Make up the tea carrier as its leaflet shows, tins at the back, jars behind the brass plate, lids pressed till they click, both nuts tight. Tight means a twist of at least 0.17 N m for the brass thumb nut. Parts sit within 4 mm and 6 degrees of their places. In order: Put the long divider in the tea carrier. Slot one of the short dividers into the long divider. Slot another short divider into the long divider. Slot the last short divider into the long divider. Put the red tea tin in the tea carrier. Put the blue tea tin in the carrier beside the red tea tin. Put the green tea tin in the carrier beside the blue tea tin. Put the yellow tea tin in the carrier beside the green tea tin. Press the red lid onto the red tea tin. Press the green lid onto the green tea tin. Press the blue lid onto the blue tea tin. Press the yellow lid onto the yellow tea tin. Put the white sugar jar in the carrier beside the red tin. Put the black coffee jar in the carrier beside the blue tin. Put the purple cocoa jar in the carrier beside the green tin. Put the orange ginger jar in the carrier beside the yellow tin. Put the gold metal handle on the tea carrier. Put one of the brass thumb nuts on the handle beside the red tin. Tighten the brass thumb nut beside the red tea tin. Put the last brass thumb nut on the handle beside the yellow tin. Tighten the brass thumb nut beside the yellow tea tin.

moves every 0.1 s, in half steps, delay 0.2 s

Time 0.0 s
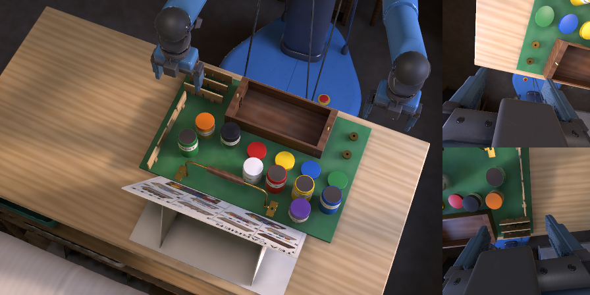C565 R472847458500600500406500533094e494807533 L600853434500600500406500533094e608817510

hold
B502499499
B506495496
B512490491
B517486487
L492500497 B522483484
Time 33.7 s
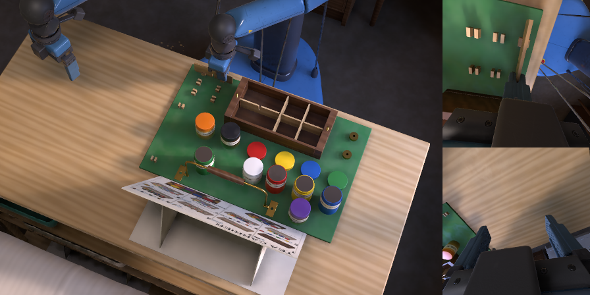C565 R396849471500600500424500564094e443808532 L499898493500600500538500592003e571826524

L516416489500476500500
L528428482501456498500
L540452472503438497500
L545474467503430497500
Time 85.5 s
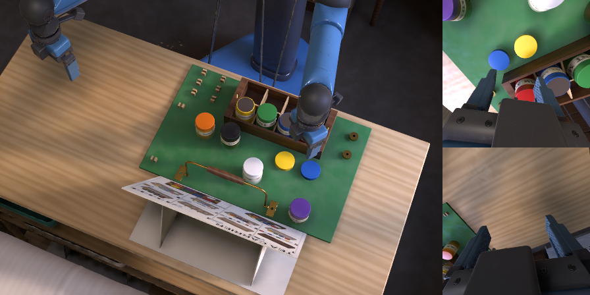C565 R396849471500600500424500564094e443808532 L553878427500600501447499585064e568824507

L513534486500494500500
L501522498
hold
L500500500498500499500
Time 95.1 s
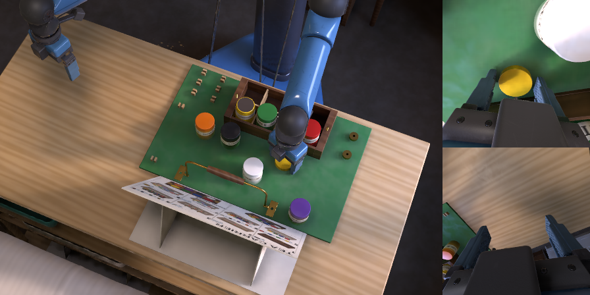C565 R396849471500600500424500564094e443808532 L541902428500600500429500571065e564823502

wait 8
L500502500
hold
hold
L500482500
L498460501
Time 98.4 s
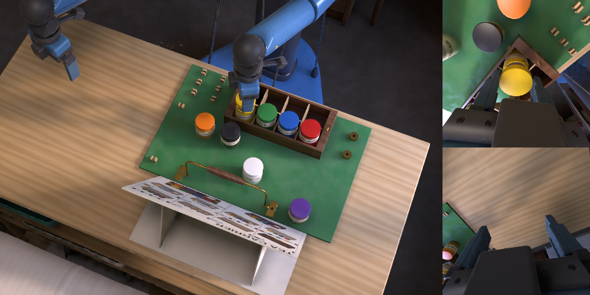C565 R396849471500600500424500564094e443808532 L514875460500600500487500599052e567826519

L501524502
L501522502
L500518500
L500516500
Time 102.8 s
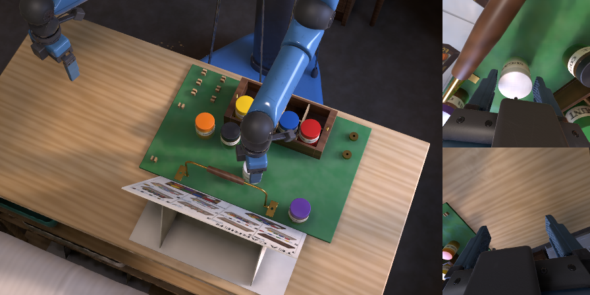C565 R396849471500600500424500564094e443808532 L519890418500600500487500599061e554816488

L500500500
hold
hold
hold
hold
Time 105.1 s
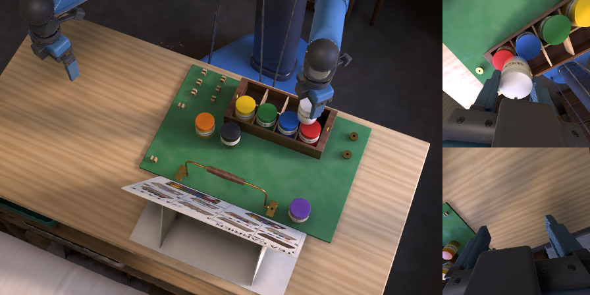C565 R396849471500600500424500564094e443808532 L556863451499600499456500590051e572826527

L511548509500496500500
L502546501
L501534502
L501518502
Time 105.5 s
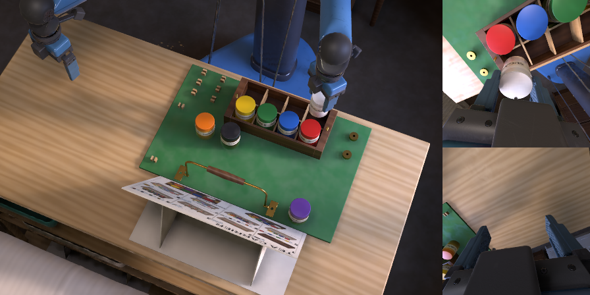C565 R396849471500600500424500564094e443808532 L563869457500600500450500587051e573825535

L500504500
hold
hold
L500506500
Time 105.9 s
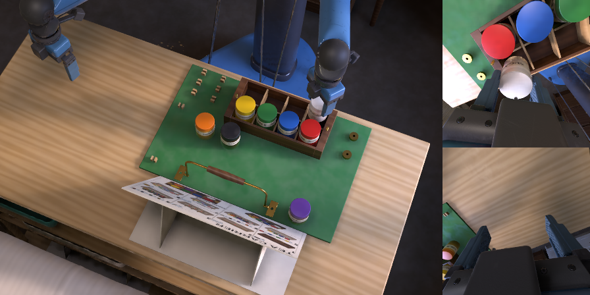C565 R396849471500600500424500564094e443808532 L563874457500600500450500587051e573825536

L500514500
L500524500
L502530499
L502536501
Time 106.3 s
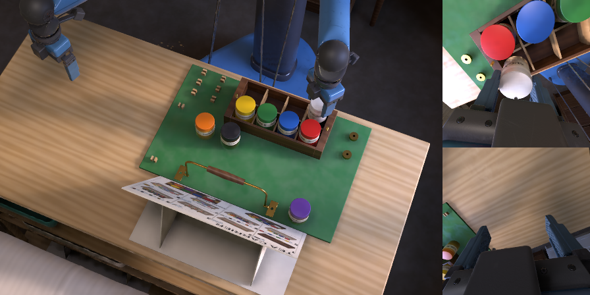C565 R396849471500600500424500564094e443808532 L563876457500600500450500587051e573825536

L501538502
L498534501
L500524500
L500512500
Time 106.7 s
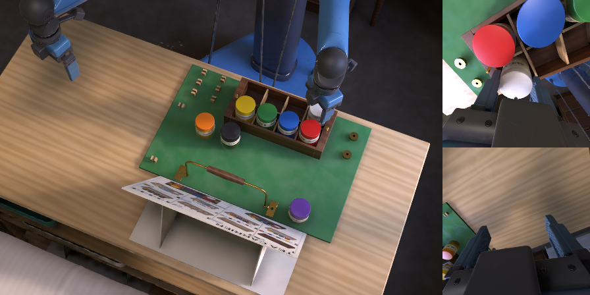C565 R396849471500600500424500564094e443808532 L563884457500600500450500587051e573825537

hold
hold
hold
L500500500500500500514
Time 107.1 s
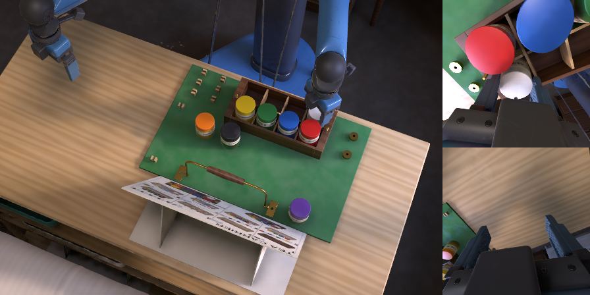C565 R396849471500600500424500564094e443808532 L563888457500600500450500587051e573825537

L500500500500500500508
hold
hold
hold
hold
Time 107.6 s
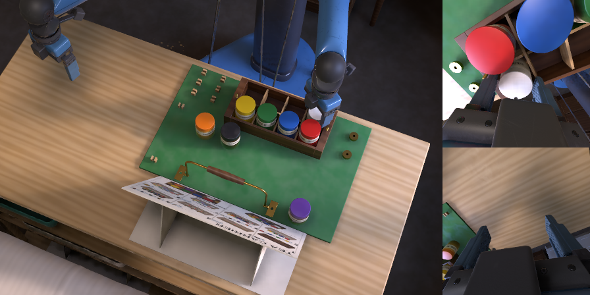C565 R396849471500600500424500564094e443808532 L563888457500600500450500587059e573825537

L501490502
L500472500
L498454501
L496438499500498500500
L482442497500494500500
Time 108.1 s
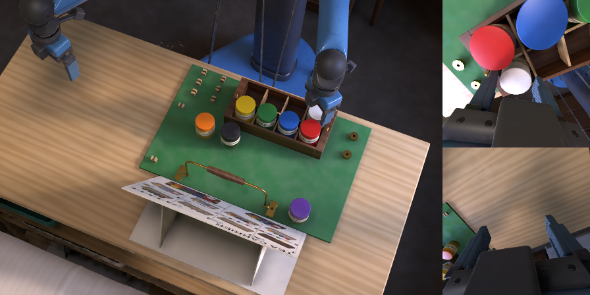C565 R396849471500600500424500564094e443808532 L563884457500600499450500587059e573825537

L460462490500488500500
L436480487502480499500
L419494483502474499500
L407498480501470502500
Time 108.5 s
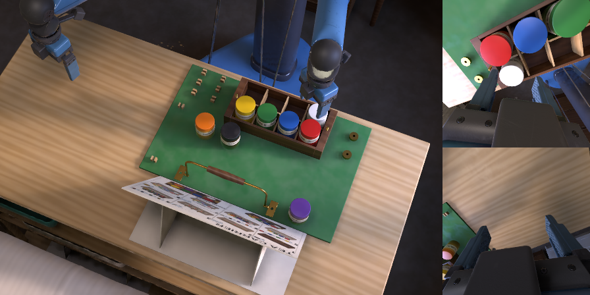C565 R396849471500600500424500564094e443808532 L557873456500600499444501583059e573825534

L405500481501470502500
L403500481500470500500
L403500481500468500500
L405502481501468502500
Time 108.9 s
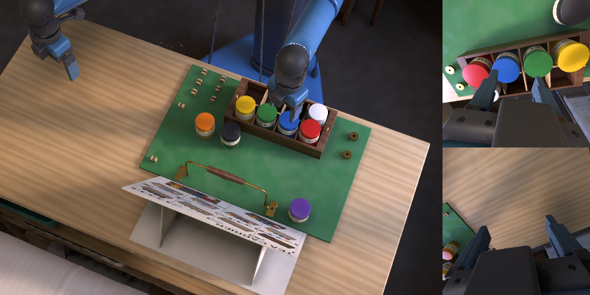C565 R396849471500600500424500564094e443808532 L536873451501600500427501568059e571826524

L405504481501470502500
L410512481501472502500
L420522483499474502500
L443526489499482502500
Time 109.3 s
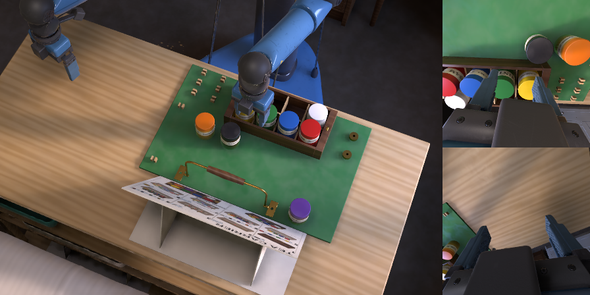C565 R396849471500600500424500564094e443808532 L515874447501600500413501549059e563825512

L469528494501490502500
L491522496
L500510500
hold
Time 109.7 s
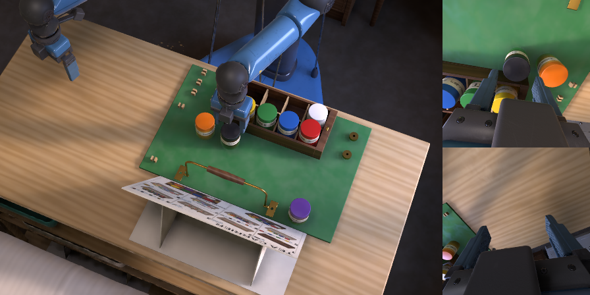C565 R395849471500600500424500564094e443808532 L504880445500600500408500538059e556823506

hold
hold
L500520500
L502540499
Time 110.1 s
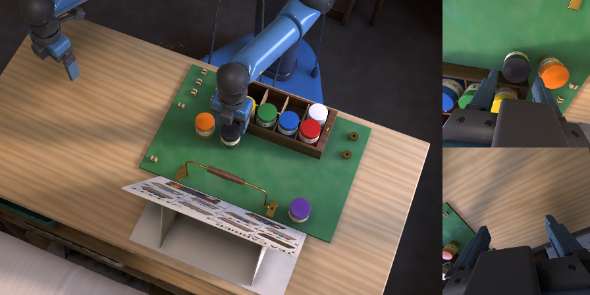C565 R396849471500600500424500564094e443808532 L505880445500600500408500538059e556823506

L502544499
L500536500
L500520500
hold
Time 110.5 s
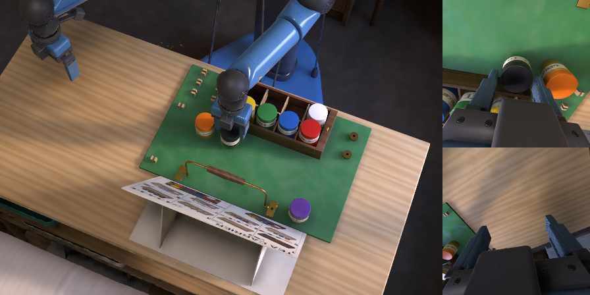C565 R396849471500600500424500564094e443808532 L505888445500600500408500538059e556822506

hold
L501500502500500500481
hold
hold
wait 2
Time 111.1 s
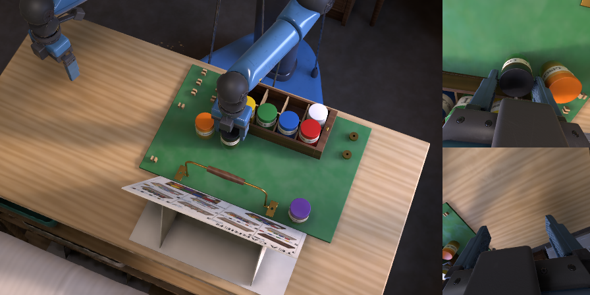C565 R396849471500600500424500564094e443808532 L505890445500600500408500538059e556822505

hold
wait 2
L500480500
L502458499
L504434501498498501500
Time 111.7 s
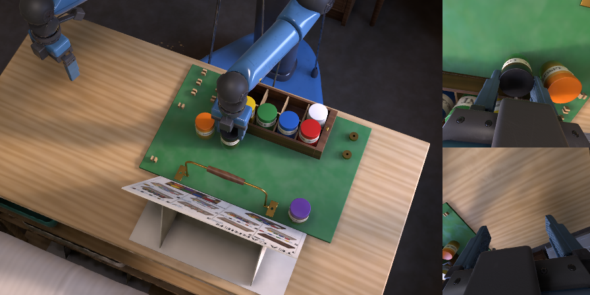C565 R396849471500600500424500564094e443808532 L505890445500600500408500538051e556822505

L510416506499494498500
L524410512499488498500
L541414520500480500500
L562434529500468500500
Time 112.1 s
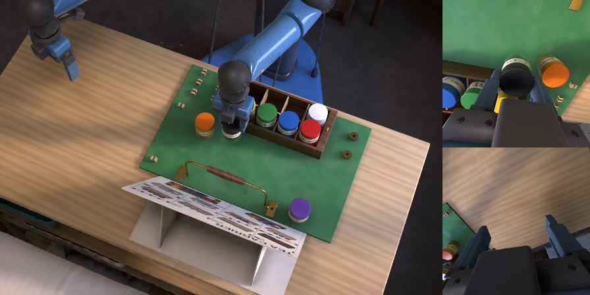C565 R396849471500600500424500564094e443808532 L506876445500600500407500536051e557823507

L580458536500458500500
L590478539500454500500
L593492543500452500500
L595498542500452500500
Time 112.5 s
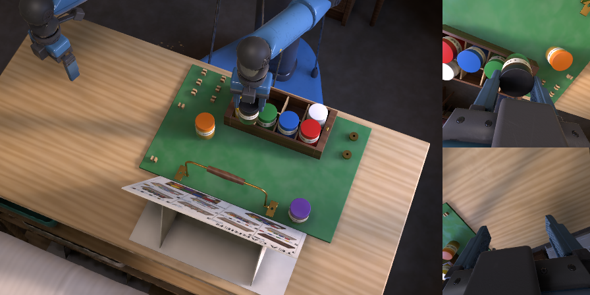C565 R395849471500600500424500564094e443808532 L518862451500600499401500514051e564825514

L590502539500454500500
L578508534500460500500
L562518529500468500500
L538540518501480498500
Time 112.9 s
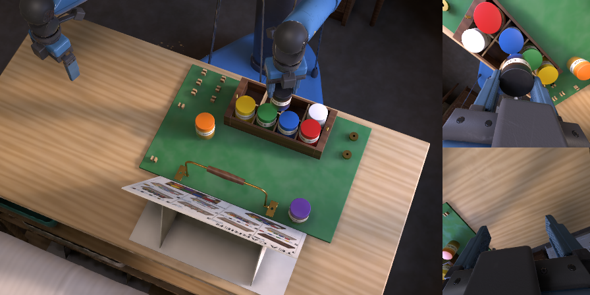C565 R396849471500600500424500564094e443808532 L539861460499600499402499478051e574826529

L519558507501490498500
L506554500
L502538499
L500518500500500500500
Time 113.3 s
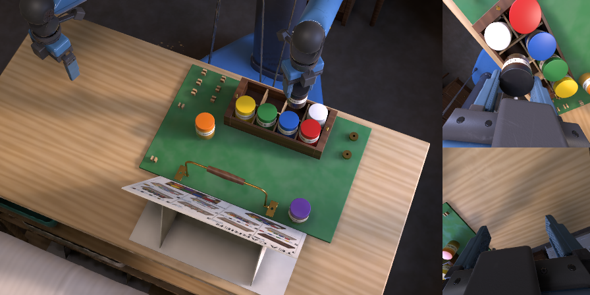C565 R396849471500600500424500564094e443808532 L548869464500600499407500462051e577825538

hold
hold
hold
hold
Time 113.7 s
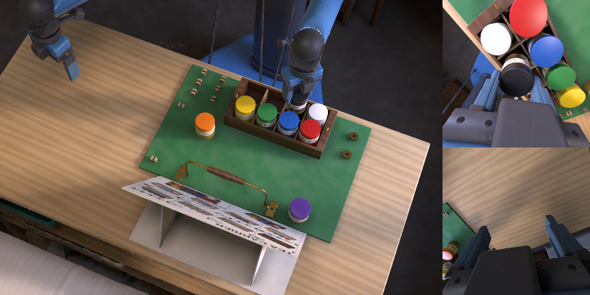C565 R396849471500600500424500564094e443808532 L548875464500600500408500462051e577824539

L500506500
L500516500
L500524500
L500530500
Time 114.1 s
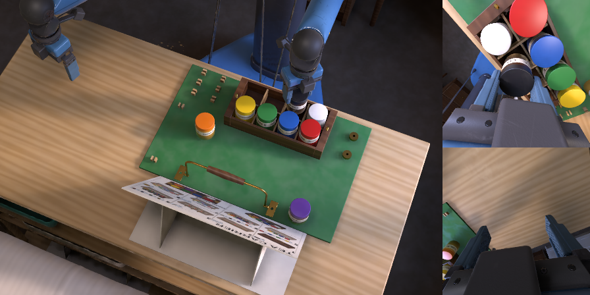C565 R396849471500600500424500564094e443808532 L548875464500600500408500462051e577824539

L501538502
L501540502
L500532500
L500524500
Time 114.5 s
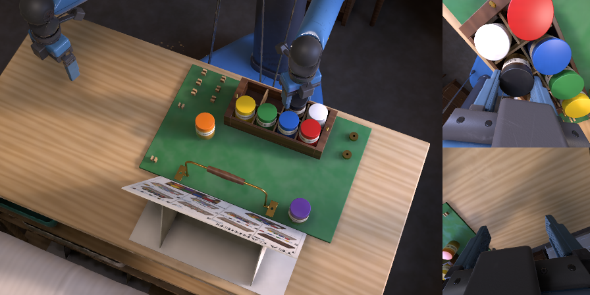C565 R396849471500600500424500564094e443808532 L548882464500600500408500462051e577824539

L502512499
hold
hold
hold
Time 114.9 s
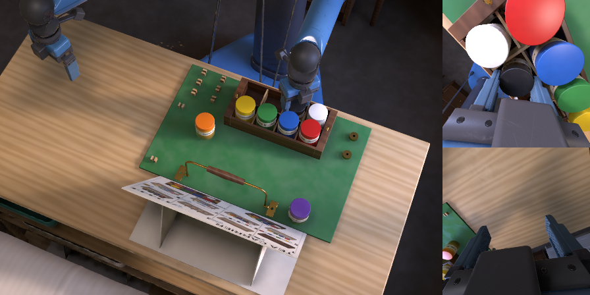C565 R396849471500600500424500564094e443808532 L548888464500600500408500462051e577824539

L500500500502500499514
L501500502502500499507
hold
hold
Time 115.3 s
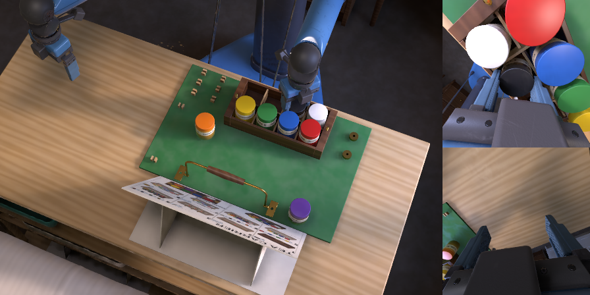C565 R396849471500600500424500564094e443808532 L548888464500600500408500462051e577824539

hold
L500500500
L499490498
L499472498
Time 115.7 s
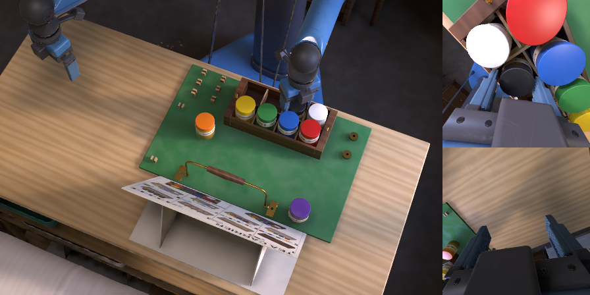C565 R396849471500600500424500564094e443808532 L548888464500600500408500462058e577824539

L499452498
L501436496
L500442479
L498462455
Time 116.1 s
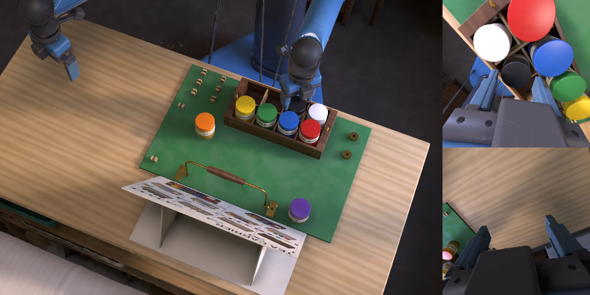C565 R396849471500600500424500564094e443808532 L548880464500600500408500462058e577824539

L497480430500500500500
L498494411
L500500402
L499498401
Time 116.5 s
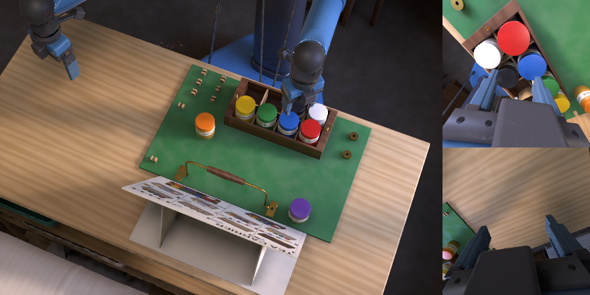C565 R396849471500600500424500564094e443808532 L548873452500600500408500462058e573826530

L499498401
L498498403
L497498401
L497498401
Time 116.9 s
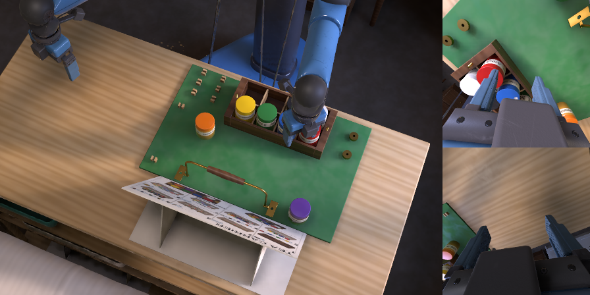C565 R396849471500600500424500564094e443808532 L548873430500600501408500462058e568824509

L499500401
L499504401
L499510407
L499520415
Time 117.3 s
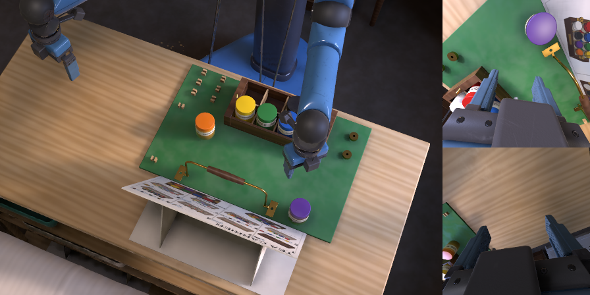C565 R396849471500600500424500564094e443808532 L548873407500600501408500462058e564818488

L499526438
L499528467
L499522490
L500510500
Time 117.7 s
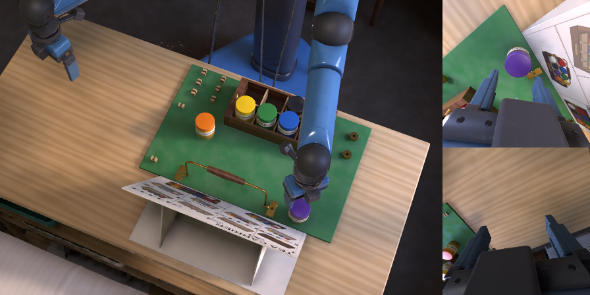C565 R396849471500600500424500564094e443808532 L548878391500600501408500462058e562807469

hold
hold
hold
L499520498
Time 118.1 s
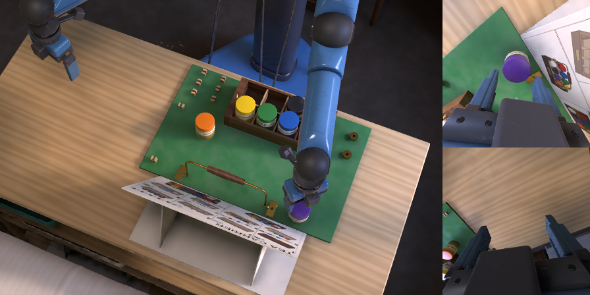C565 R396849471500600500424500564094e443808532 L548880391500600500408500462058e561805467

L501540498
L502542499
L500536500
L500520500
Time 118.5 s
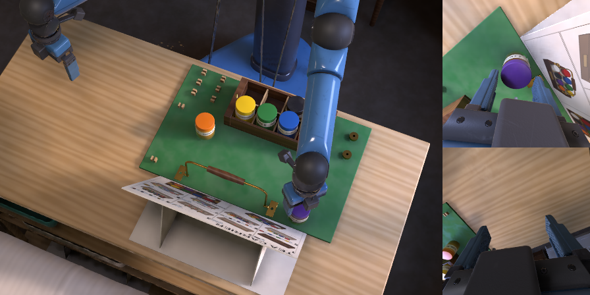C565 R396849471500600500424500564094e443808532 L548886390500600500408500462058e561804466

hold
hold
L501498502500500500482
hold
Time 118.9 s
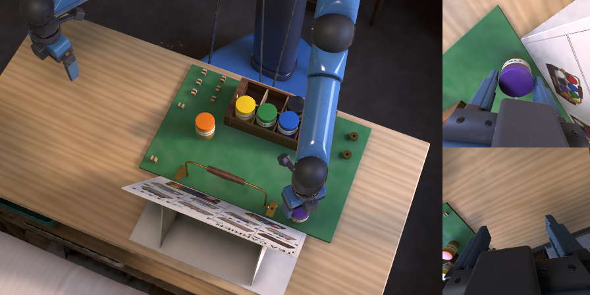C565 R396849471500600500424500564094e443808532 L548890390500600500408500462058e561801463

hold
hold
hold
hold
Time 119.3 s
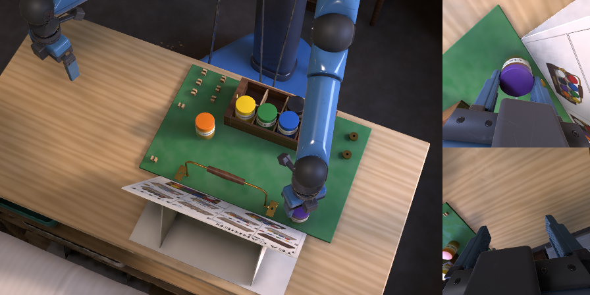C565 R396849471500600500424500564094e443808532 L548890390500600500408500462051e561802463

L500480500
L500458500
L499436504
L497418513
L495412533
